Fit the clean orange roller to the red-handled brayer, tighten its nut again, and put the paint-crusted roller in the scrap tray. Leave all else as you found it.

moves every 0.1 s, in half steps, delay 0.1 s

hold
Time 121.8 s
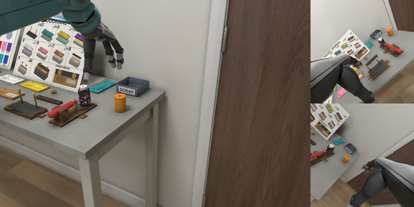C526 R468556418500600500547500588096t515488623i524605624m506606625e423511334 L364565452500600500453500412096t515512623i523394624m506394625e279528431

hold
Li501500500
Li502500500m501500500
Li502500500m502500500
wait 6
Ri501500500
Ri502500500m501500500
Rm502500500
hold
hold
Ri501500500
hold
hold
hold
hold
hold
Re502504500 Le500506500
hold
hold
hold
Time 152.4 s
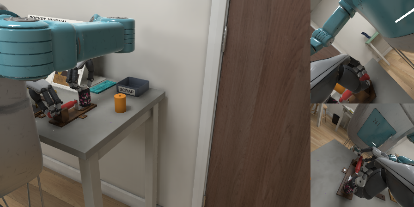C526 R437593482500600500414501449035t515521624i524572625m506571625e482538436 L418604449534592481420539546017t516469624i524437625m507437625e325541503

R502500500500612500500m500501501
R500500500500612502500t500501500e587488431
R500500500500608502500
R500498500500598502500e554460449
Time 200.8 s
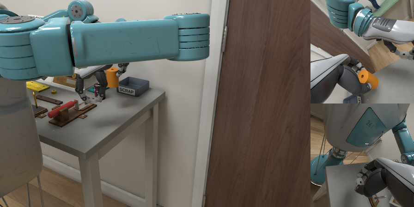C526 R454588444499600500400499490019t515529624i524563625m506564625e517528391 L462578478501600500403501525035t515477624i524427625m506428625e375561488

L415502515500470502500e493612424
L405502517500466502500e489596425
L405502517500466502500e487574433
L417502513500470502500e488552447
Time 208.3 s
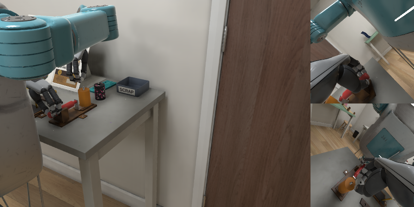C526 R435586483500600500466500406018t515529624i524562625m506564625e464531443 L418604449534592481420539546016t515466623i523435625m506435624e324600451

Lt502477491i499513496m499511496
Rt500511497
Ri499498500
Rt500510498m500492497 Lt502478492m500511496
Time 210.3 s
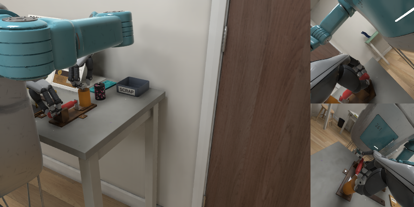C526 R438592482500600500430501429021t515528625i524563625m507564626e478534438 L418604449534592481420539546016t515467623i524435625m507435624e324600451

R500504500500548502500t500505499 Lt502482494m499509497
R500502500500548502500m499495498e545496473
R500502500500548502500
R500502500500538500500
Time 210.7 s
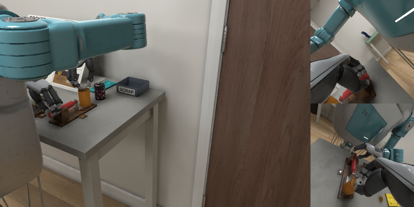C526 R437592482500600500412500453020t515528625i524563625m507564626e488534433 L418604449534592481420539546017t515467623i524436625m506435625e324600451

R500502500500520500500
hold
Lt501483494i498510497
hold
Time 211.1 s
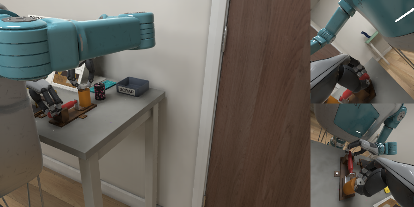C526 R437592481500600501406500465020t515528625i524563625m506564626e490534431 L418604449534592481420539546017t515467623i524435625m506435625e324600451

R500502500500504500500t501506499 Lm500508497
R500502500500524500500
R500502500500548500500 Lt502482493m500509496
R500502500500576500500e552480457
R498502500500594500500
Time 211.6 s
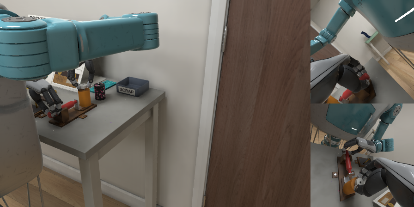C526 R437592482500600500401500488020t516528625i524563625m506564626e496532426 L418604449534592481420539546016t515467623i523435625m506435624e324600451

R498502500500594502500e543448455 Lt502481493i499512496
R498502500500586502500t500505499m500496499e519426473 Lt502480493m499510496
R500502502500576502500 Lt502479492
R500502502500564502500e478410501
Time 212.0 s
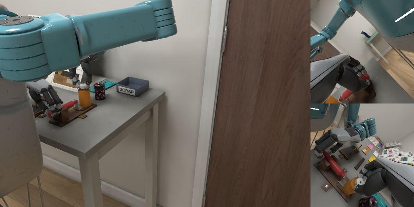C526 R437592482501600500414500551020t516528625i524563625m506564626e501518419 L418604449534592481420539546016t515467623i524436625m506435624e324600451

R500502500498554502500e471424507
R500502498498548500500e480458504 Lt502480493
R498504498498548500500e502504500
R498504500498562500500t500504499e522558497
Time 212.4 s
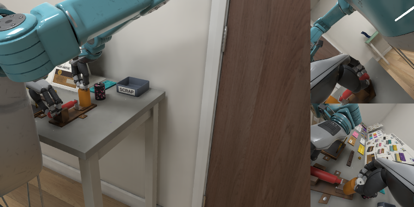C526 R437592482500600500439500579020t515528625i524563625m506564626e498508420 L418604449534592481420539546016t515467623i524436625m506435624e324600451

R500504502500584500500t501504499m500496499e519580504
R503502503500602500500
R501502504500610500500m500495499 Lt502481493i498511496m500509496
R501502504500612500500t501506498
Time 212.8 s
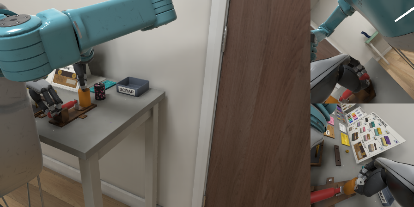C526 R437592482499600500495500600020t515528624i524563625m507564626e497521424 L418604449534592481420539546016t515467623i524436625m506435624e324600451

R500502502500612498500i500499499e426522564
R500502502500612498500
R500502502500612498500t501509498i500498500m499494498e416514554
R502502500498600498500t500505499i500499500m500497499 Lt502480492i499512496m500510496
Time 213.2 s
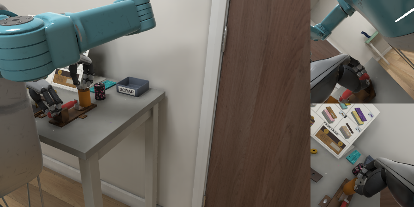C526 R437593483499600501574500567020t515528624i524562625m506563626e483525436 L418604449534592481420539546016t515467623i523436625m506435624e324600451

R502502498498580498500t500501500i500501500m500501500e441516530
Rt500499500i500502500
R500502498498492498500t501498500i500503500m500502500
R500500498498444500500t501498500i500503500m500502500
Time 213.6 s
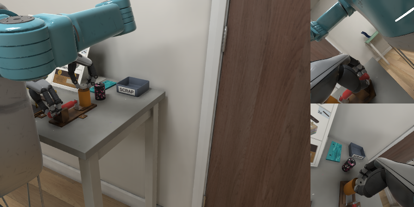C526 R437593483500600501592500538022t515527624i524563625m507565626e476527439 L418604449534592481420539546016t515467623i524436625m507435624e324600451

R502500498500412500500t500497500i500503500m500503500e558474468
R502500498500396500500t500495500i500506501m500507500
R502498498500390500500t500496500i500506500m500505499e576476446
R502498498500390500500t500498500i500505500
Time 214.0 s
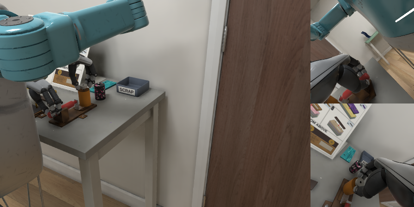C526 R437593482500600500543500590033t515522624i524569625m507571626e490522431 L418604449534592481420539546016t516467623i524436625m507435624e324600451

R502498498500390500500i500502500e570482437
R500500498500394500500
R500500500500404502500e530470462
R500500500498412502500e508452480
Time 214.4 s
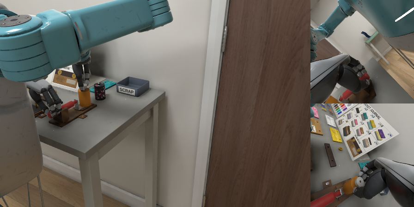C526 R437593482501600500470500595035t515521624i524572625m507572625e500517420 L418604449534592481420539546016t515467623i524436625m507435624e324600451

R500498502498426502500
R501496506500442502500
R501498506502450502500e508522498
R501498504502450500500e523564493
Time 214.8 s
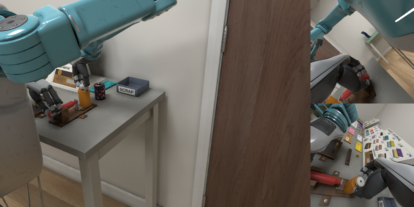C526 R437593482500600500431500572035t515521624i524572625m507572625e500513419 L418604449534592481420539546016t515467623i524436625m507435624e324600451

R500500500500440500500e523598495
R500500500500426500500e507612505
R502502500500414500500e486600518
R502500500500404500500
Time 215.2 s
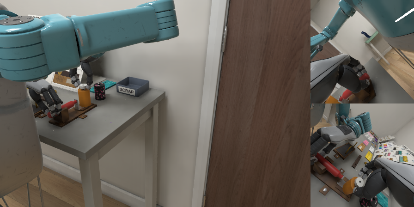C526 R437593482500600500405500530035t515521624i524571625m507572625e502533420 L418604449534592481420539546016t516467623i524436625m507435624e324600451

R500500500500394500500
R498500500502390500500
R498502500502388498500e407500568
R498500500502388498500e398482566
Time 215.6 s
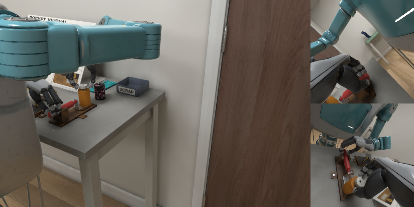C526 R437593482499600501407499464035t515521624i524571625m507572625e487539433 L418604449534592481420539546016t516467623i524436625m507435624e324600451

R498500502501388496500t500503500i500498500m500498500
R500500502501388496500t500505500i500496500m500496500
R500500502501392496500i500495500m500496500e405482534
R502498502501410496500t500504500i500495500m500496500
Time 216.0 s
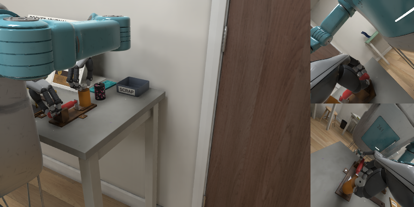C526 R437593482498600500461499408029t515525624i524569625m507569625e466536443 L418604449534592481420539546016t516467623i524436625m507435624e324600451

R502498502503432495500t500499500i500495500m500496500
R502498502503462495500t499500500i500499500m500498500
Rt500508498i499498499m500498499
R500500502t501519495i499494498m499494497
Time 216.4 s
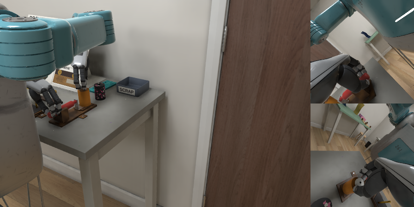C526 R437592482499600500500500400025t515525624i524564625m506565625e461534444 L418604449534592481420539546016t516467623i524436625m507435624e324600451

Rt503529490i498487496m499488495
Rt503529489i498486495m499488495
R500500500500512500500i498485495
R500500500500534500500t502521493i498488496m500492497
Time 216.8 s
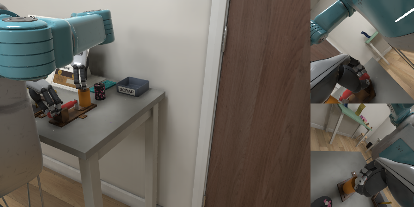C526 R437593482500600500497500400018t515530624i524564625m505563623e461535444 L418604449534592481420539546016t516467623i524436625m507435624e324600451

R500500500500562500500t502517495i499490497m500494498
R502500500500588500500t502516496i499491498m500495499e563506482
R502500500500604500500t502515496
R502500500500610502500t502514496i498492498m500495499e603506456
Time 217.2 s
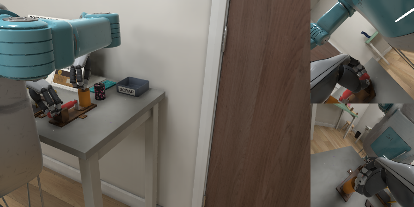C526 R437592482501600501444501417019t515529624i524564625m506563624e473536440 L418604449534592481420539546016t516467623i524436625m507435624e324600451

R500502500500612502500
R500502500500612502500e603500438
R500502500500612502500t502513496m500496498
R502502500500612502500t502512497i499493498
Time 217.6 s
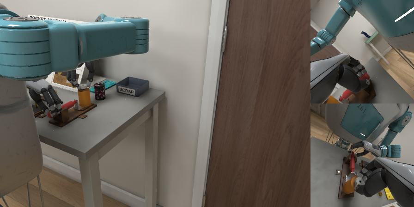C526 R437593482501600500401501483019t515529624i523564625m506563624e493536428 L418604449534592481420539546016t516467623i524436625m507435624e324600451

R502502500500604502500e564472440
R500502502500594502500t502513497e544450457
R500502502500586502500t503515496i499492498
R500502500500576502500e511432483
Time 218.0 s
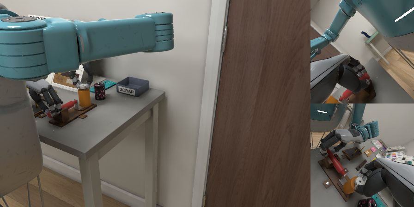C526 R437593482501600500413500550019t515529624i524564625m506563624e503527419 L418604449534592481420539546016t516467623i524436625m507435624e324600451

R500502500500566502500t502514496
R500502500500560500500i499492497e488442503
R500502498500562500500
R500502500498570500500
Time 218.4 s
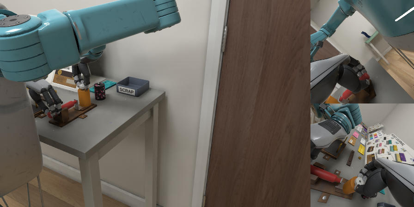C526 R437593482500600500440500580019t515529624i524564625m506563624e502516418 L418604449534592481420539546016t516467623i524436625m507435624e324600451

R500502502500578500500
R500502502500588500500t503516495i498491497m500494498e480528527
R498502502500600500500t503518495i498489497m500493498
R500502502500608500500e443520556
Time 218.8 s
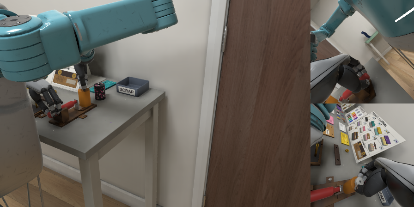C526 R437593482499600500502500600019t515529624i524564625m506563624e498521423 L418604449534592481420539546016t516467623i524436625m507435624e324600451

R500502502500612500500
R500502502500612498500e422522561
R500502500500612498500t503517495i499492498m500496499
R500502500500604498500t502509498i499496499m500498500
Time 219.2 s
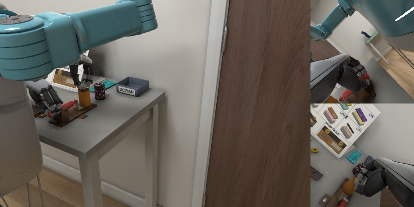C526 R437593482499600501573500569019t514528624i524563625m506562624e484526435 L418604449534592481420539546016t515467623i524436625m507435624e324600451

R500502500498584498500t500501500i500499500m500499500e440520532
R500502500498546498500t500499500i500501500m500501500e461490519
R500502500498496498500t501499500i500502500m500502500e494472501
R502502498498450498500t501499500i500503500m500502500e527474486
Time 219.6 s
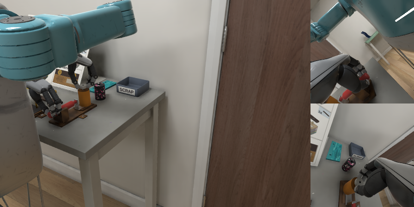C526 R437593482500600501591500541023t513526625i524564625m506564625e476526439 L418604449534592481420539546016t516467623i524436625m507435624e324600451

R502500498500414500500t501498500i500503500m500503500
R502500500500396500500t501495500i500506500m500506500
R502500500500390500500t501496500
R500500500500390500500i500504500m500504501
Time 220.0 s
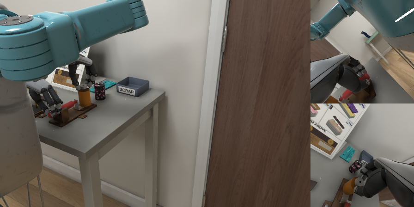C526 R437593482500600500545500589032t515522625i524570625m506569625e490522431 L418604449534592481420539546016t515467623i524436625m507435624e324600451

R500498500500390500500e572484437
R500498500500394500500i500501500m500501500
R502500500500402502500e534474460
R502502500498412502500m500501500 Lt503479493i498513496m499511496
